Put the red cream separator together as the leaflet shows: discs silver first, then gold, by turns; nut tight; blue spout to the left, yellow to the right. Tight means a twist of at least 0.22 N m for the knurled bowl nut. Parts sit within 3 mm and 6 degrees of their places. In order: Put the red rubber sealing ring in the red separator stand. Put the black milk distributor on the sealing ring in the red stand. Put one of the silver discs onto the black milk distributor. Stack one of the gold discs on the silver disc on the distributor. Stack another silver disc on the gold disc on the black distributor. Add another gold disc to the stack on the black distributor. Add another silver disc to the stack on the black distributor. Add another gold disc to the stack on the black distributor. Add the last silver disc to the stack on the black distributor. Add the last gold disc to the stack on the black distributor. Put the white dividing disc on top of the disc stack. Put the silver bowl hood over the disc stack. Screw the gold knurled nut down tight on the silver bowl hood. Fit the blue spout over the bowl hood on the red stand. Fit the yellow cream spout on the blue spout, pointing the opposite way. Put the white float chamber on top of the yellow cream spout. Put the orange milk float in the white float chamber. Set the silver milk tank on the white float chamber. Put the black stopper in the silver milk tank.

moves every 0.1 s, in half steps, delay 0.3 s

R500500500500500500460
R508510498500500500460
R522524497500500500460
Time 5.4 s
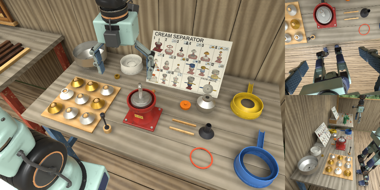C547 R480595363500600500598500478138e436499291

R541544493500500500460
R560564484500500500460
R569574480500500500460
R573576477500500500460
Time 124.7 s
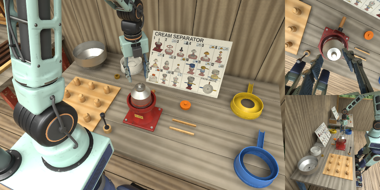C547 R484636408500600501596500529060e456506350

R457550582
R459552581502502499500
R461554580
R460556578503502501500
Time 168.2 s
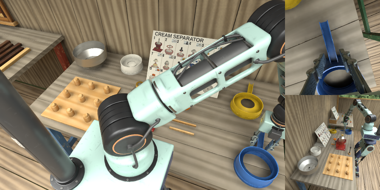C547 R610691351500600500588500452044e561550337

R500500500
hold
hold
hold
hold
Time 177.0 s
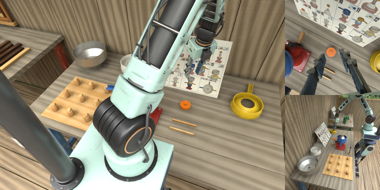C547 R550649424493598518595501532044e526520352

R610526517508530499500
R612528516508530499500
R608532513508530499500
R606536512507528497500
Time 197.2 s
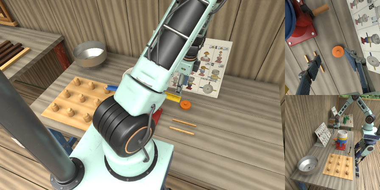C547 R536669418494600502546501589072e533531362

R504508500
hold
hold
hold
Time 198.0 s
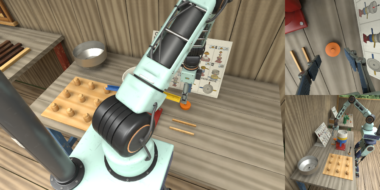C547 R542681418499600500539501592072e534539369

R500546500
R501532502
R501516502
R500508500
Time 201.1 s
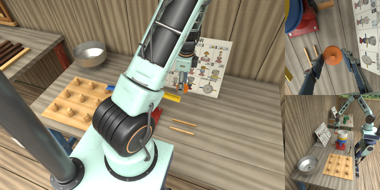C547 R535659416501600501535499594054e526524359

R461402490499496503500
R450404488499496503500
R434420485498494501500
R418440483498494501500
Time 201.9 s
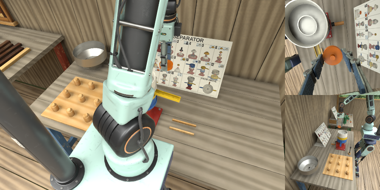C547 R512621411501600501528499596054e504504337

R424524483499496503500
R446536489
R472544494501498502500
R492542497
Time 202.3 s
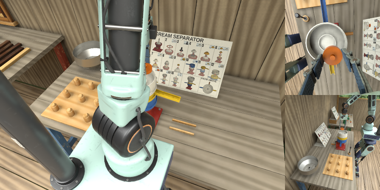C547 R491622405501600500523499597054e495501333

R500524500
hold
hold
hold
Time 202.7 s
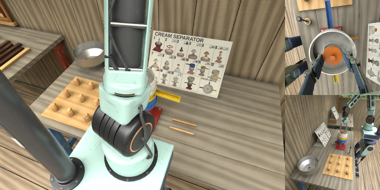C547 R486630404500600500522500597054e496503338

R503506501
R503514503497500499500
R501518502
R500518500
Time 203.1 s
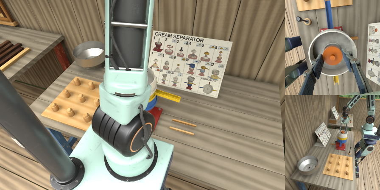C547 R486631404500600501522499597054e497503338

R500514500
R498508501
R498504501
hold
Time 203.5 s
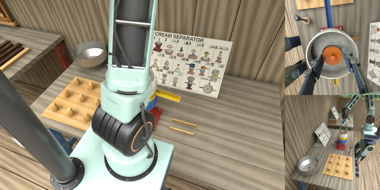C547 R486634404500600499522501597054e498504342

hold
hold
R499502498
hold
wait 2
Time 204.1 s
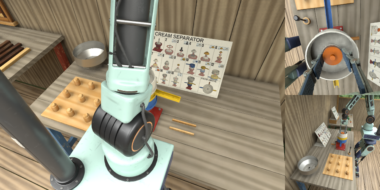C547 R486635405500600499522500597054e499505342

R500500500500500500514
R500500500500500500511
hold
hold
R500492500
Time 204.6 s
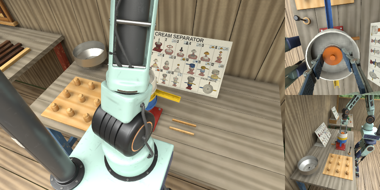C547 R486635404500600499522500597055e499505342

R500480500
R503464501
R501448502
R500448500
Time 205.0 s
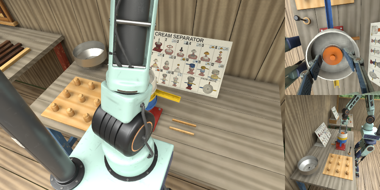C547 R486635404500600499522500597066e499505342

R498462501
R498480501
hold
R500498500
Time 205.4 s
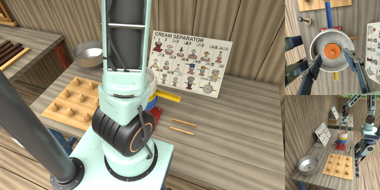C547 R486625404501600500522500597066e495502335

hold
hold
hold
B500502500
B499506500
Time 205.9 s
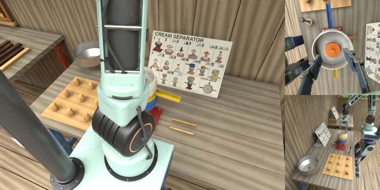C547 R486622404500600500522500597065e493501333

B499509500
B499511500
B499513500
B499516500
B498518500
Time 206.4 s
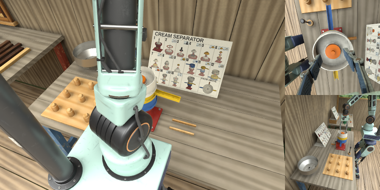C547 R484622405500600499522500597065e491501334

B498521500
B498523500
B497525500
B497527500
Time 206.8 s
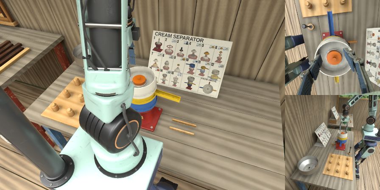C547 R477622407500600499522500597065e485501336

B497530500
B497532500
B497533500
B497534499
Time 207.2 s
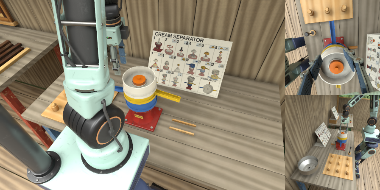C547 R467622410500600500522500597066e474501339

B497535499
B496536500
B496538500
B496538500
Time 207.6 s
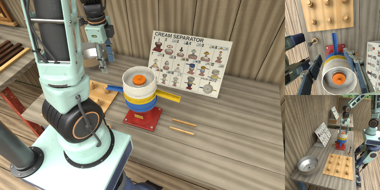C547 R453622414500600500522500597065e460501343

B496538500
B496539500
B496540500
B496540500
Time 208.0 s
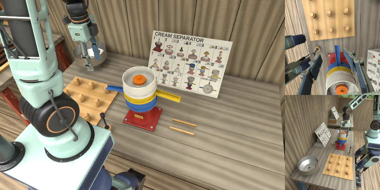C547 R437622419500600499523500597066e444501348

B497539500
B497539500
B496537500
B496537500
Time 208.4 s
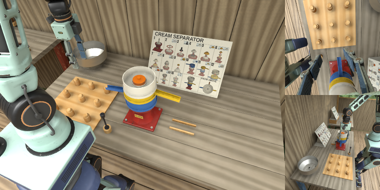C547 R422622423500600499523500597066e428501352

B496537499
B497535499
B497533500
B497532500
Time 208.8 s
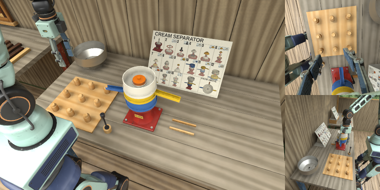C547 R404622428500600499523500597066e411501357

B497531500
B497528500
B497526500
B498525500
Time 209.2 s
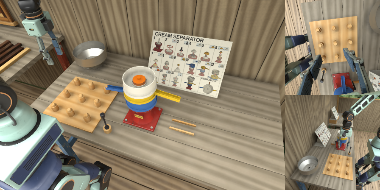C547 R389622433500600499523500597066e397501361

B498522500
B498520500
B498518500
B498515500
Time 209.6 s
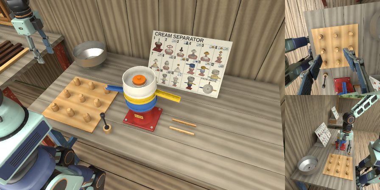C547 R378622436500600499523500597066e385501365

B499512500
B499510500
B499507500
B500504500
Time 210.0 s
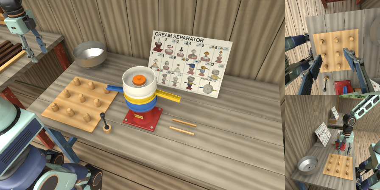C547 R370622438501600499523500597065e378501367

hold
hold
hold
hold
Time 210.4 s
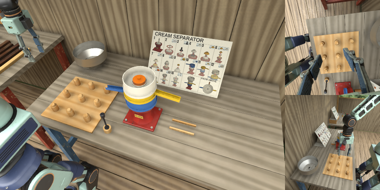C547 R367622439501600499523500597066e374501368

R507510512500498500460
R518522529
R529534551500496500500
R538544567500494500500
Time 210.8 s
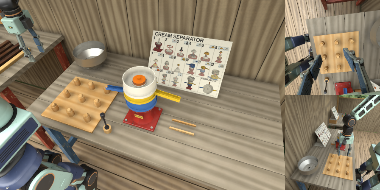C547 R367622439500600499523500597065e374501368

R541552576500492500500
R542554578502492499500
R537554576503494501500
R534554575503494501500
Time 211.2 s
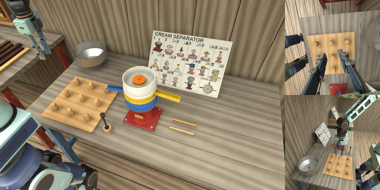C547 R373629449500600499520501598029e383507380

R537556576502492499500
R539560577504492499500
R538560573504494499500
R538558573502494499500
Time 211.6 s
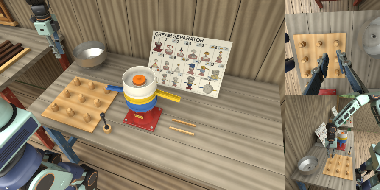C547 R381641466499600499515502599026e393519397

R539558575502492499500
R539556571504492499500
R528540553
R519522537503498501500
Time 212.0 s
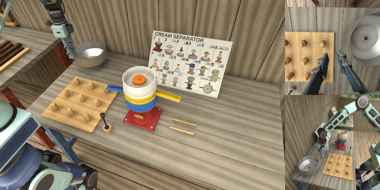C547 R390654482500600498509502600026e398535411

R510510520
hold
hold
hold
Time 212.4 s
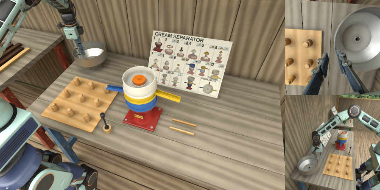C547 R396664494500600499505501600026e401549420

R501516502502500499500
R500534504503498497500
R499550503
R497554503
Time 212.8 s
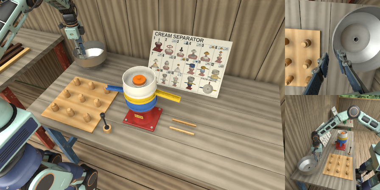C547 R397664495499600500505501600026e401549420

R501544502
R500528500
R500514500
hold
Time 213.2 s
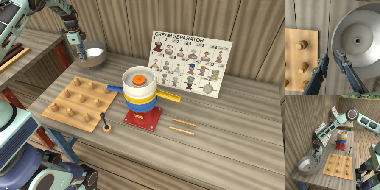C547 R397674496501600500504499600026e400554423

hold
R500500500500500500474
R500500500
hold
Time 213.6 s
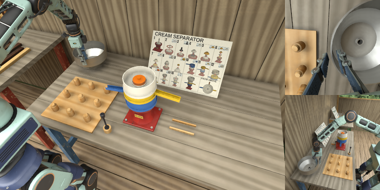C547 R397678496501600501504499600026e400557424

hold
hold
hold
hold
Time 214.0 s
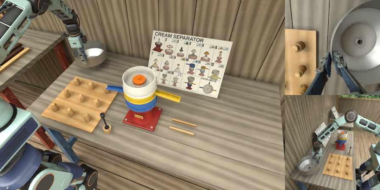C547 R397678496501600501504499600004e400557424

hold
R499480498
R502458495500502500500
R513434484503510501500
R525418471504516500500
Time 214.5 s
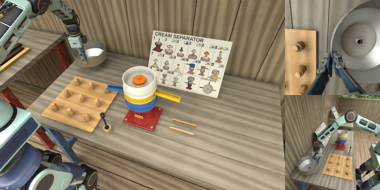C547 R397678496501600501505499600003e400557424

R536418451502522499500
R539428437500528500500
R545434430500530500500
R550432430502530499500
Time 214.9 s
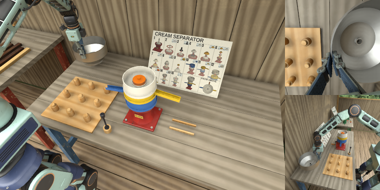C547 R400663491501600501513499599003e401547418

R552434430502530499500
R551432428500530500500
R549434429500530500500
R548434431502530499500
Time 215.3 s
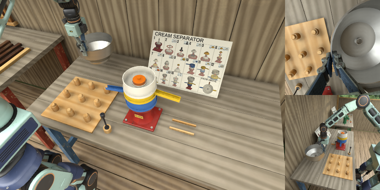C547 R410649476501600500535499594003e404531405

R546434432502530499500
R543436435499530498500
R541438436499530498500
R541438436501530497500
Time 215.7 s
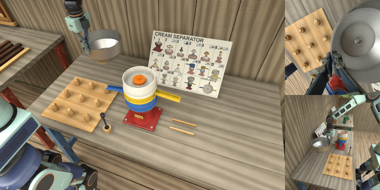C547 R421635460500600500556500583003e403519390

R546434432501530497500
R546432432501530497500
R546434432501530497500
R547438429501530497500
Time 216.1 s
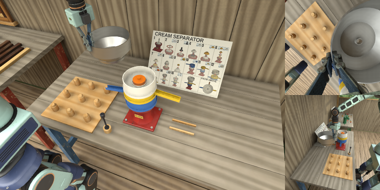C547 R430621446501600500574500568003e398510377

R552446425501530497500
R553454418499532498500
R554472414499534498500
R554488414501534497500
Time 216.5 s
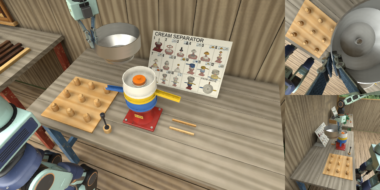C547 R441607430500600500587500549003e391505367

R549500418499530498500
R545504430499526496500
R534504450499520496500
R524500469500512496500
